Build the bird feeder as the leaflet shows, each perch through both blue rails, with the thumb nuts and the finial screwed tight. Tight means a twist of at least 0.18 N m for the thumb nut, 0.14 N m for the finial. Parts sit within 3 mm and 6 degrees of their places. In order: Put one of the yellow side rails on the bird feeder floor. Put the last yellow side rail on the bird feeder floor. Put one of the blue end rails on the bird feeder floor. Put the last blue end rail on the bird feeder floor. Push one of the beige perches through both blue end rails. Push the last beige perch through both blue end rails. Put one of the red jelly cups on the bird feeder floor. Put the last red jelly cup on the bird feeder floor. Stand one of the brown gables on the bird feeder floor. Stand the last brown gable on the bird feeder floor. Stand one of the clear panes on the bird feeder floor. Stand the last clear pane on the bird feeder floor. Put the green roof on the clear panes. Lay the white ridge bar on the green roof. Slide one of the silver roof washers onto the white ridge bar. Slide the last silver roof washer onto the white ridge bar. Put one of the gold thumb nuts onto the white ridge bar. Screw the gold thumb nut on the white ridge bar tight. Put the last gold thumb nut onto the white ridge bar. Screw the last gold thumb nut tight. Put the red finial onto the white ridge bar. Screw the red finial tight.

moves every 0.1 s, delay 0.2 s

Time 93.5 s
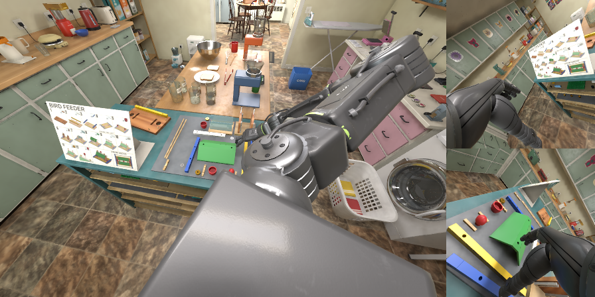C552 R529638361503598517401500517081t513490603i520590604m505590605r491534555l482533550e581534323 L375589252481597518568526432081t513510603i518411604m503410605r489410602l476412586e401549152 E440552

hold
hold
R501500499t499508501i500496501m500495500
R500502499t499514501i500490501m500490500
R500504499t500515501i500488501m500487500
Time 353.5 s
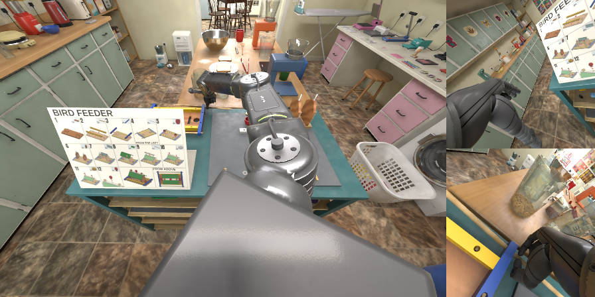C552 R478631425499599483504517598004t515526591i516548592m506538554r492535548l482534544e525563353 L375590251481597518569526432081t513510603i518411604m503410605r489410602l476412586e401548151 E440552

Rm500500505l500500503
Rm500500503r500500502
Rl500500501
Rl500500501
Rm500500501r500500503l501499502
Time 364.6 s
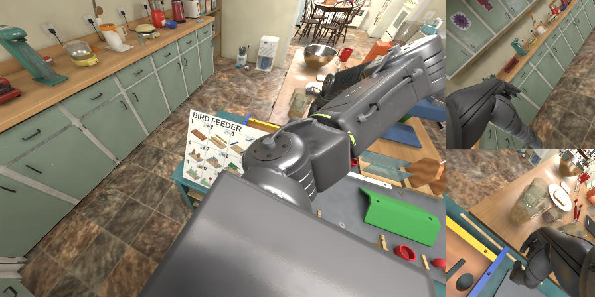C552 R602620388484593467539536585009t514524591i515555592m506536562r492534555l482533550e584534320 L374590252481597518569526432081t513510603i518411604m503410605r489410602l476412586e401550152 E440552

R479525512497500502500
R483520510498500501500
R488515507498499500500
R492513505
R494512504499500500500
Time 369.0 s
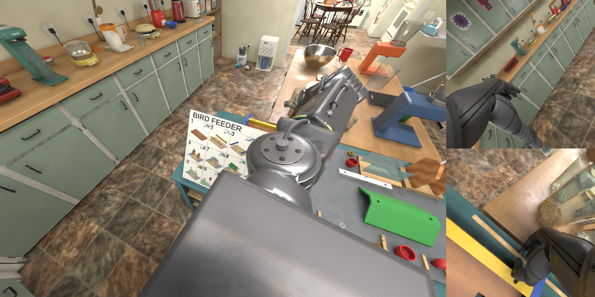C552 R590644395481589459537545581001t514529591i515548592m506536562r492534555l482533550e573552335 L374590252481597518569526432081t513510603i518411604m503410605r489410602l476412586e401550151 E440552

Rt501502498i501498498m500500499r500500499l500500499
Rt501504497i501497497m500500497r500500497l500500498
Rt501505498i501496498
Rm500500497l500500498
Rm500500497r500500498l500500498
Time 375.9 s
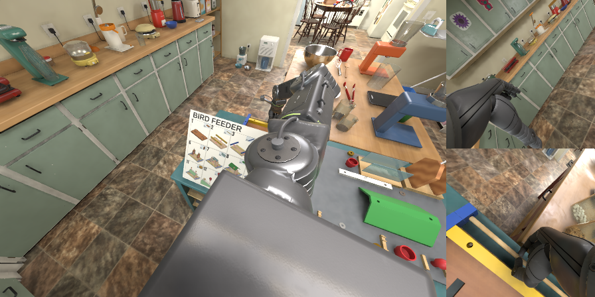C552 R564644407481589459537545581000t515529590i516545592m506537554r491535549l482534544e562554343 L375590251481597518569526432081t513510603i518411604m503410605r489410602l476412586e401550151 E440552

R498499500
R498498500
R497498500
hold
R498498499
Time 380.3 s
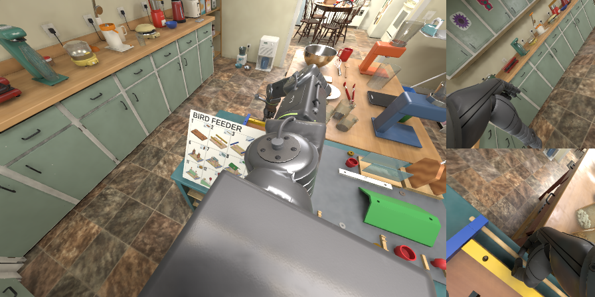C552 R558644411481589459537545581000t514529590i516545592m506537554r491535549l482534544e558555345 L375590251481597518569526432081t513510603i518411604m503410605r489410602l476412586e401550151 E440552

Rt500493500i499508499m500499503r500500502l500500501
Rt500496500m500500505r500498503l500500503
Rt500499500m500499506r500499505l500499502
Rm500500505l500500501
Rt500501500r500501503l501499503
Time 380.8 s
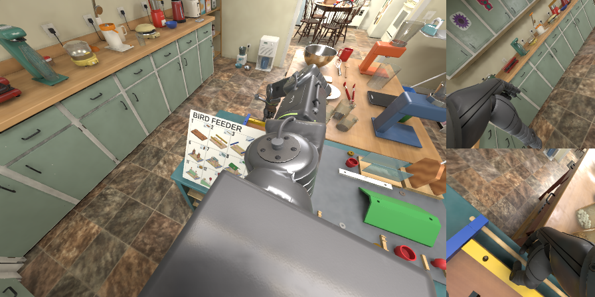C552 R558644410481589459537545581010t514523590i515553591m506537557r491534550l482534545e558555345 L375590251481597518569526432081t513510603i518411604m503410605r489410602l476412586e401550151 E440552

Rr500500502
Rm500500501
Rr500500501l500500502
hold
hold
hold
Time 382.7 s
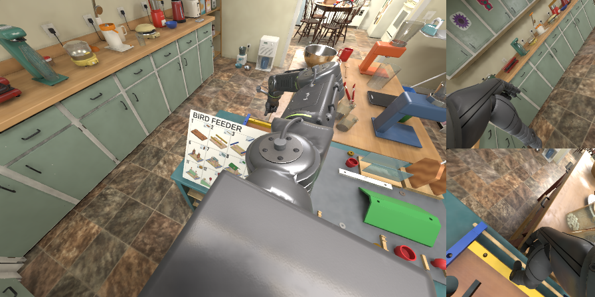C552 R558633411481589459537545581009t514524590i515555591m506536562r491534555l482533550e565551341 L375590251481597518569526432081t513510603i518411604m503410605r489410602l476412586e401550151 E440552

hold
hold
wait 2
R502497496501498500500t499494500i499506500
R505496493502496500500t499489501i499512500
R509495489504492500500t498485503i498516503
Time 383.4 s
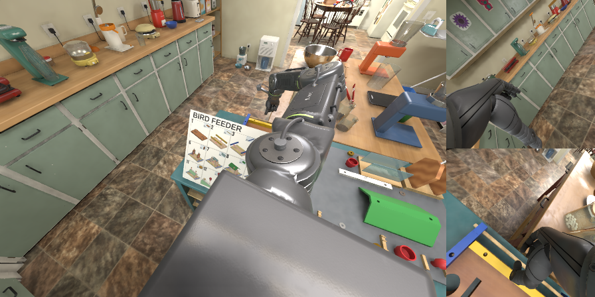C552 R558632410481589459537545581009t514524590i515555591m506536562r491534555l482533550e565551341 L375590251481597518569526432081t513510603i518411604m503410605r489410602l476412586e401550151 E440552

R511493485505489500500t499486507i499515507
R513491483506488499500t499489506i499510506
R514490483506487499500
R514490483506487500500
R513491483506487500500
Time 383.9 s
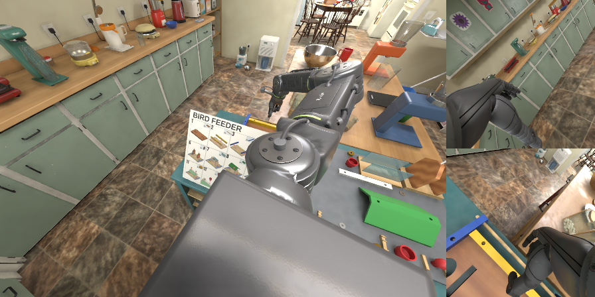C552 R562630406487592462527540588037t513506596i513574597m506536562r491534555l482533550e573548335 L375590251481597518569526432081t513510603i518411604m503410605r489410602l476412586e401550151 E440552

R514491483506487500500
R514491483506487500500
R514491483506487500500
R514492482506487500500
R514492482505487500500
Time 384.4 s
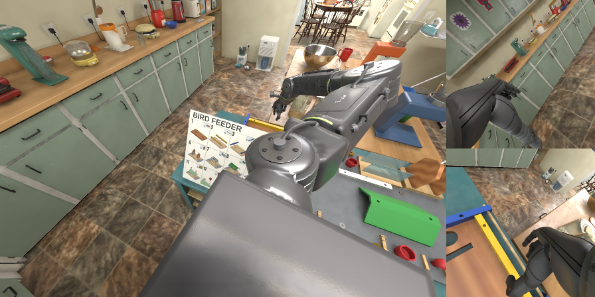C552 R568626400495595469508531595040t512503597i512576598m506536562r491534555l482533550e582544325 L374590252481597518569526432081t513510603i518411604m503410605r489410602l476412586e401550151 E440552

R514492483505488500500
R514491483506488500500
R514491482506487500500
R515491481506487500500
R515492482506487500500
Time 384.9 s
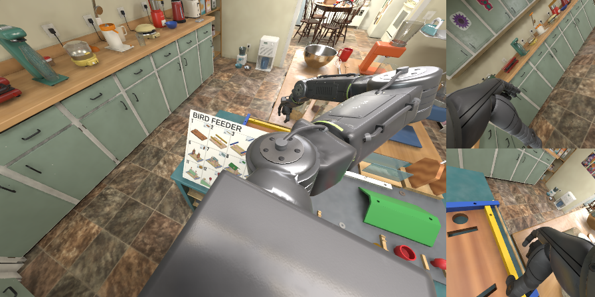C552 R574623393500597477490522597040t512503597i512576598m506537562r491534555l482533550e589542314 L374590252481597518569526432081t513510603i518411604m503410605r489410602l476412586e401550152 E440552

R513494485505490500500
R510496489503492500500
R506497493502496500500
hold
hold
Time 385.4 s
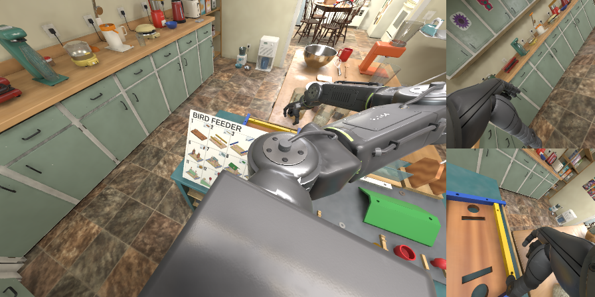C552 R580620387504599486473514595040t512503597i512576598m506537562r491534555l482533550e594544303 L374590252481597518569526432081t513510603i518411604m503410605r489410602l476412586e401550152 E440552

hold
hold
Rt500499502i501502503m499500504
Rt501495505i503507506m499504519
Rt501490506i504509506m498523537
Rt501490504i506510503m499544538
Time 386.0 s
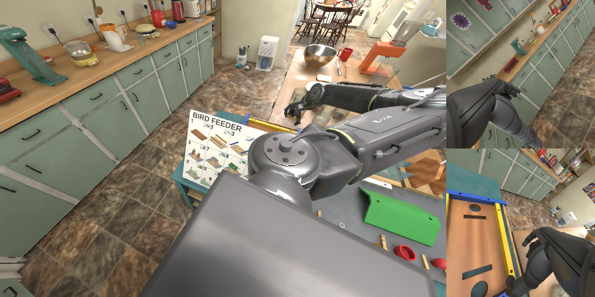C552 R581620386504599487471514595042t512502598i513577600m505536564r491534555l482533550e595545302 L374590252481597518569526432081t513510603i518411604m503410605r489410602l476412586e401550152 E440552

Rt500492502i505504502m498547524
Ri503502501m502530507
Rt499498500i501501500m502516500
hold
B499500499
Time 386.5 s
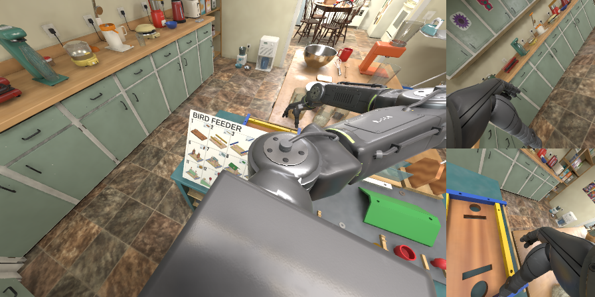C552 R581620386504599487471514595081t513490603i520588605m504584606r491534555l482533550e595545302 L374590252481597518569526432081t513510603i518411604m503410605r489410602l476412586e401550152 E440552

B494500490
B484501473
B474502456
B466503444
B462504438
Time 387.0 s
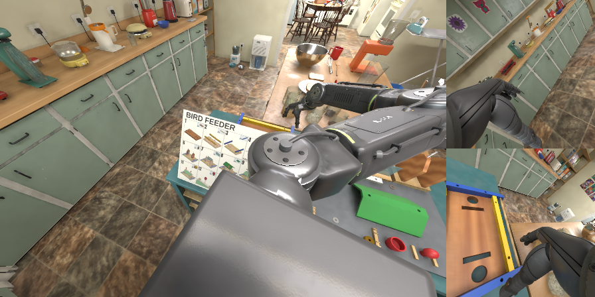C552 R582620385505599487471514595081t512490603i519588605m505589605r491534555l482533550e594544303 L375591251482597518569525432081t513510603i518411604m503410605r489410602l476412586e403550149 E440552

B463504439
B469503447
B477502462
B488501480
hold
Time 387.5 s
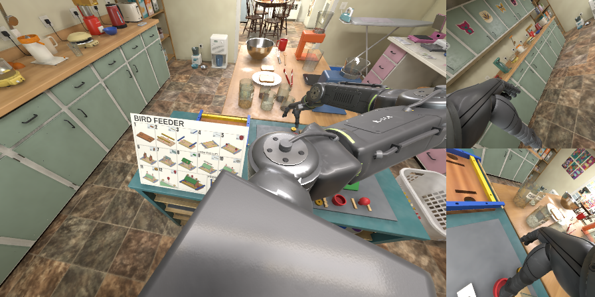C552 R580620386504599487471513595081t512490603i519588605m505589605r491534555l482533550e591545305 L374590252481596518568526432081t513510603i518411604m503410605r489410602l476412586e399550151 E440552

hold
hold
hold
hold
hold
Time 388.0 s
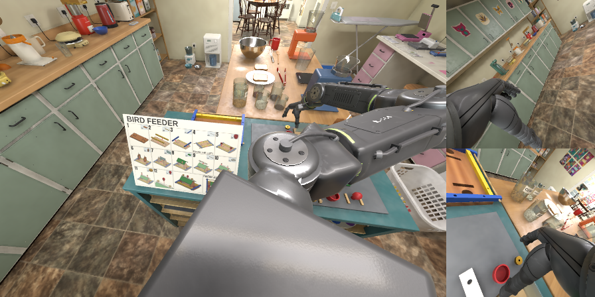C552 R581620386504599487471514595081t512490603i519588605m505589605r491534555l482533550e595545302 L375591252482597518569526432081t513510603i518411604m503410605r489410602l476412586e401550151 E440552

hold
hold
R500502499501502499500t500504501i500499500m500499500
R501505497503503498500t500511501i500493501m500494500
R502508495505506496500t500514501i500488500m500488500
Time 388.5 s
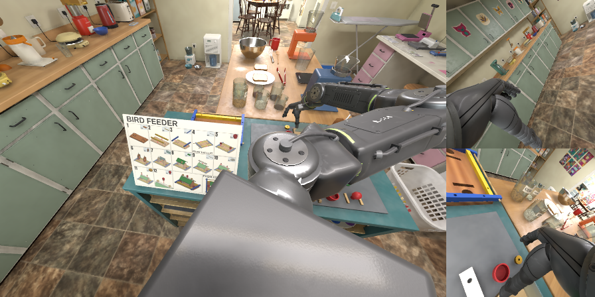C552 R581620386504599487472514595081t512490603i519588605m505589605r491534555l482533550e595545302 L374590252481597518569526432081t513510603i518411604m503410605r489410602l476412586e401550152 E440552

R503511493506508495500t500506500m500488500
R503513493507509494500t500504500m500495500
R504515492508509494500t500502500i501501499m500496500
R504516492508509494500t500504500i501500500m500499500
R504516493508508495500t500509500i500496500m500496499r500500499l500500499
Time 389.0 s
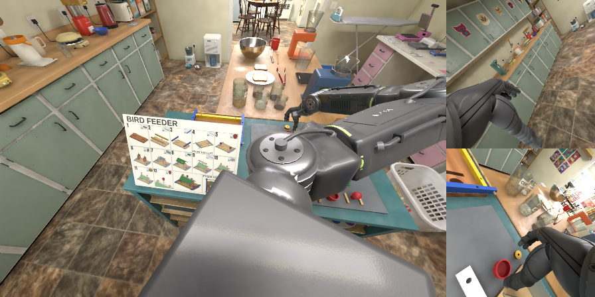C552 R582625384510599494483508598062t512502604i519575605m505578605r491534555l482533550e594540303 L374590252481597518569526432081t513510603i518411604m503410605r489410602l476412586e401550152 E440552

R504514496506506497500t500502500i500498500m500499500r501500500l500500499
R503513498503503498500t500498500m500499500l501500500
R502512499t500496500i500502500r500500501l500500501
R501512499i500501500
R501512499
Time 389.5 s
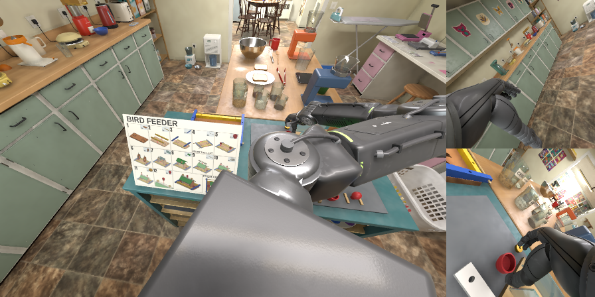C552 R584632383516599502492500600056t512506605i520574605m505575605r492534555l482533550e596547299 L374590252481597518568526432081t513510603i518411604m503410605r489410602l476412586e401550152 E440552

R502511499
R503511499
R503511499
R502509499
R501507499
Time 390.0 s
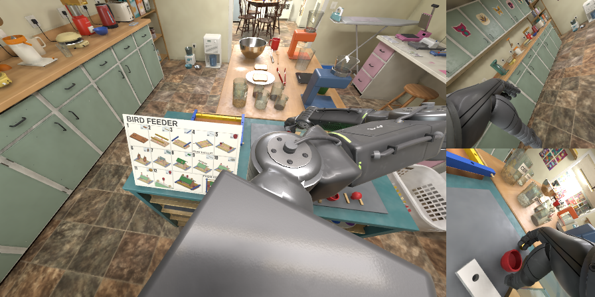C552 R585637383516599501492500600058t512504605i520574605m505575605r492534556l482533550e596551299 L374590252481597518569526432081t513510603i518411604m503410605r489410602l476412586e401550152 E440552

R500504499
hold
hold
hold
hold
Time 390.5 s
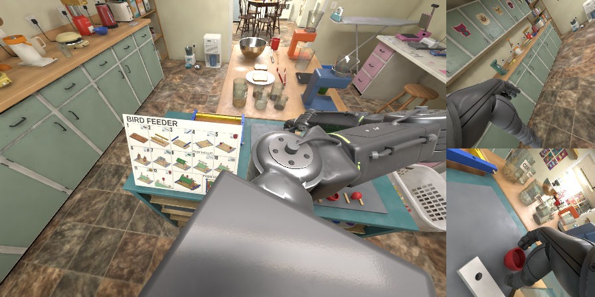C552 R585640383516599501492500600058t512504605i520574605m505575605r492534556l482533550e596554300 L374590252481597518569526432081t513510603i518411604m503410605r489410602l476412586e401550152 E440552

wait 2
Rt500505500i500494500m500495500
R500500500
Rm500495500
Rt500504500i500495500m500495500
Rt500504500i500495500m500495500
Rt500504500i500495500m500495500
Rt500504500i500495500m500495500
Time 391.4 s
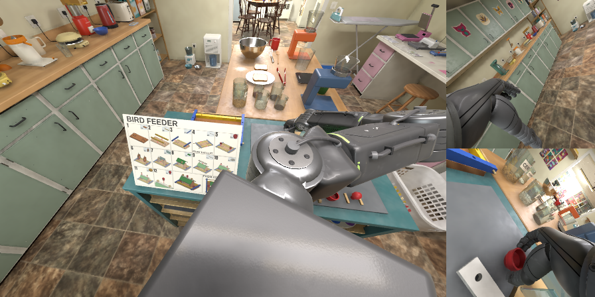C552 R585640383516599501492500600045t512510605i520567605m505568605r492534556l482533550e596554300 L374590252481597518569526432081t513510603i518411604m503410605r489410602l476412586e401550152 E440552

Rt500504500i500495500m500495500
Rt500504500i500495500m500495500
Rt500499500i500500501m500495500
Rt500504500i500499500m500499500r500500499
Rt501512498i499496499m500497498r500500498l500500498
Rt501518497i499492498m500494498r500500497l501500498
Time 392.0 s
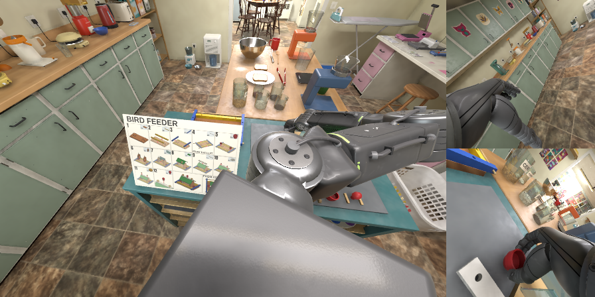C552 R585640383516599501492500600035t512513605i520561606m505561606r492534556l482533550e596554300 L374590252481597518569526432081t513510603i518411604m503410605r489410602l476412586e401550152 E440552

Rt501513497i499494498m500495498
Rt501514497i499492498m500493498r500500498l501500498
Rr500500498
Rr500500498l500500498
Rm500492498r500500498l500500498
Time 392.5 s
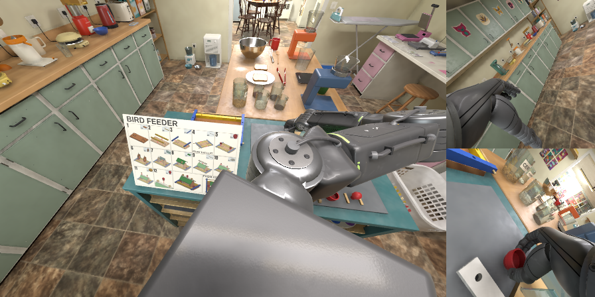C552 R585640383516599501492500600033t512515604i520561605m505561605r492534553l483533548e596554300 L374590252481597518569526432081t513510603i518411604m503410605r489410602l476412586e401550152 E440552

Rt501515497i499492499r500500498
Ri499491499r500500498l500500498
R500498499t501516497r500500498
R500497499r500501498l500501498
R501496499t501517497m500492498
R501495499i499491498
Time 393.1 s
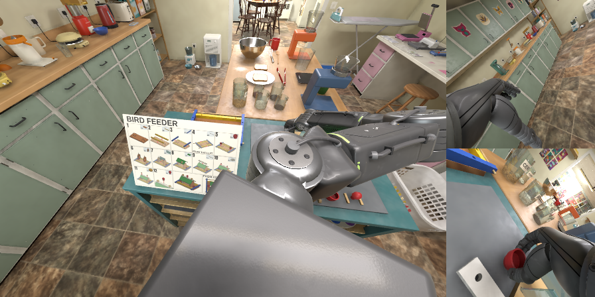C552 R585640383516599501492500600033t512515604i520561606m505561605r492533549l482533545e596554300 L374590252481597518569526432081t513510603i518411604m503410605r489410602l476412586e401550152 E440552

R500495499
R499495499t502518496m500491497r500501499l500501499
R499494499
R500493499t502519496i499490498
R498489499r499501499
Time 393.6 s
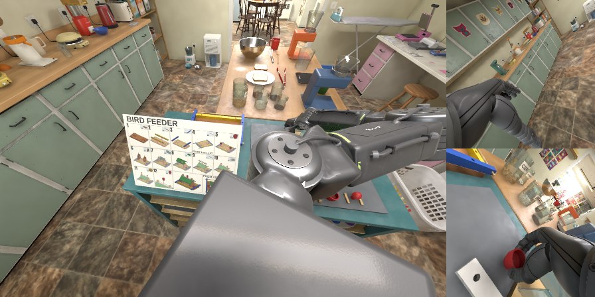C552 R585638383516599501492500600033t512515604i520560606m505561605r492535548l482534543e596552300 L374590252481597518569526432081t513510603i518411604m503410605r489410602l476412586e401550152 E440552

R496485500
R493482500
R493481500
R493481500
R493481501
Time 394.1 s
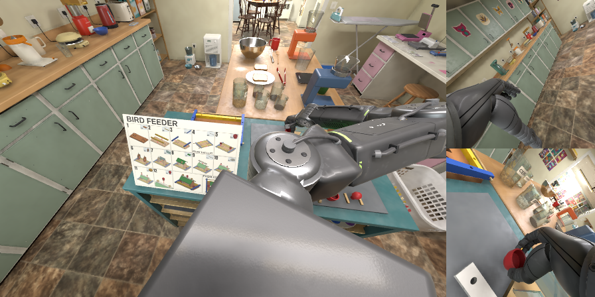C552 R583633383516599501492500600033t512515605i520560606m505561605r491536547l482535543e596549299 L374590252481597518569526432081t513510603i518411604m503410605r489410602l476412586e401550152 E440552

R494484501
R496487500
R498492499
hold
hold
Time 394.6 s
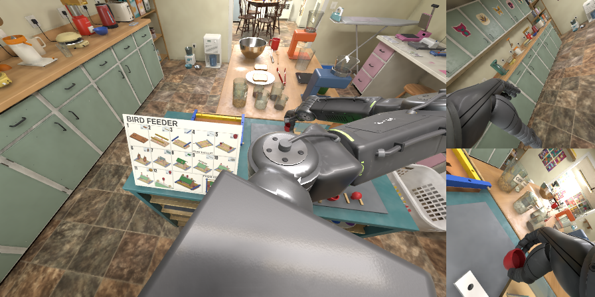C552 R581626384516599501492500600032t512515605i520560606m505561605r491536547l482535543e596544299 L374590252481597518569526432081t513510603i518411604m503410605r489410602l476412586e401550152 E440552

hold
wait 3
R494499500
R487499501e500508502
R477499502
R469499503
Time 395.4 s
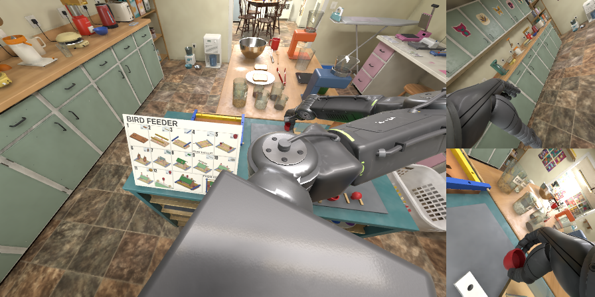C552 R580625384516599501492500600032t512515605i520560606m505561605r491536547l482535543e596543299 L374590252481597518569526432081t513510603i518411604m503410605r489410602l476412586e401550152 E440552

R464499504500500501500
R462499505
R462499506
R462499507
R462499508
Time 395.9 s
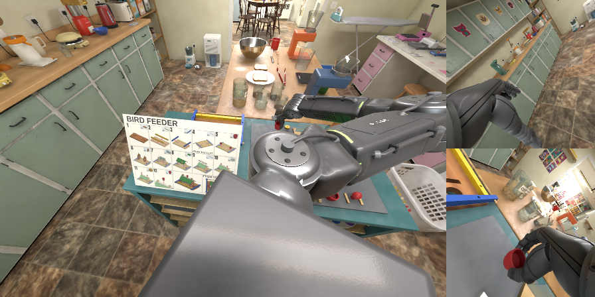C552 R567625386515599501492500600032t512515605i520560606m505561605r491536547l482535543e595548303 L374590252481597518569526432081t513510603i518411604m503410605r489410602l476412586e401550152 E440552

R462498508e490510522
R461499507500500501500
R461499507
R461500506
R461499505
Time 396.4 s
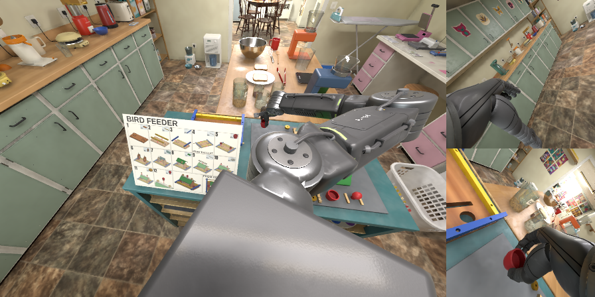C552 R550625389515599501492500600032t512515605i520560606m505561605r491536547l482535543e591552312 L374590252481597518569526432081t513510603i518411604m503410605r489410602l476412586e401550152 E440552

R462499504
R463499504
R463500503500500501500
R462500503
R462499504e478504524
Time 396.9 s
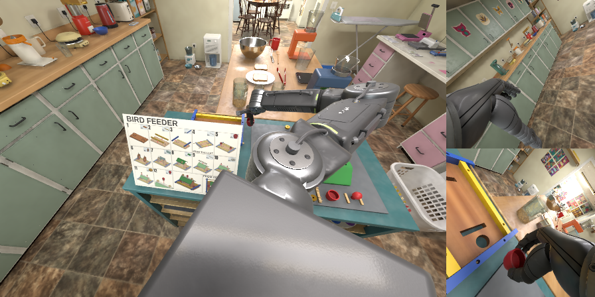C552 R532625392515599501492500600032t512515605i520560606m505560605r491536547l482535543e583553324 L375590252481597518569526432081t513510603i518411604m503410605r489410602l476412586e401550152 E440552

R462498506
R463498505
R463499504
R463500504500500501500
R462500506
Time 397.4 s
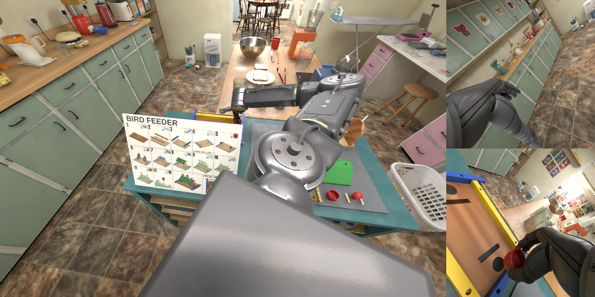C552 R515624394514599501492500600032t512515605i520560606m505560605r491536547l482535543e573554335 L375590252481597518569526432081t513510603i518411604m503410605r489410602l476412586e401549151 E440552

R462499505
R463498505
R463498505
R464498505
R464498505500500501500e465495515
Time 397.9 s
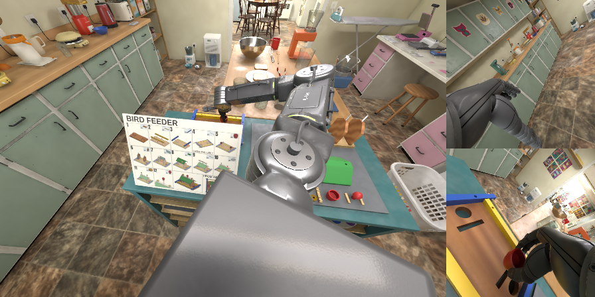C552 R499625397513599500492501600032t512515605i520560606m505560605r491536547l482535543e560553344 L375590252481597518569526432081t513510603i518411604m503410605r489410602l476412586e401549151 E440552

R463498505
R462499505
R463500505
R463499505e462498510
R465499504
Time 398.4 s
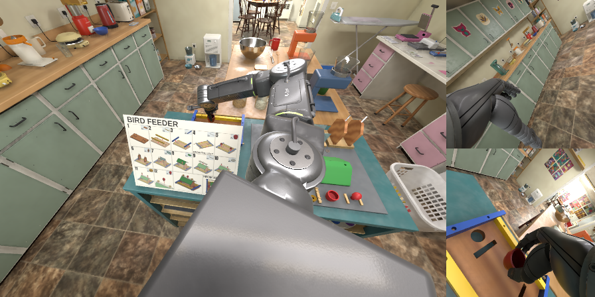C552 R482626400513599500492501600032t512515605i520560606m505560605r491536547l482535543e545553351 L375591251481597518569526432081t513510603i518411604m503410605r489410602l476412586e401550151 E440552

R473501502
R483504500
R490506500
R492506501
R492507501500499501500
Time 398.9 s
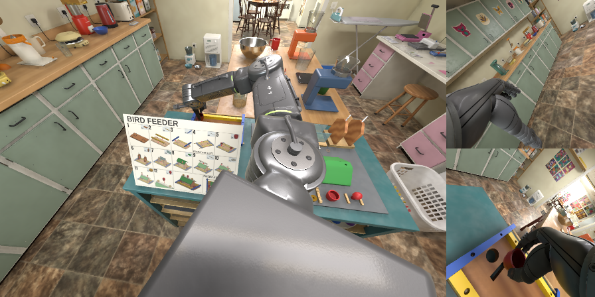C552 R468626401513599500492501600032t512515605i520560606m505560605r491536547l482535543e531552353 L375590251481597518569526432081t513510603i518411604m503410605r489410602l476412586e402550151 E440552

R492506501
R492507501
R492506500
R493505500
R496503500
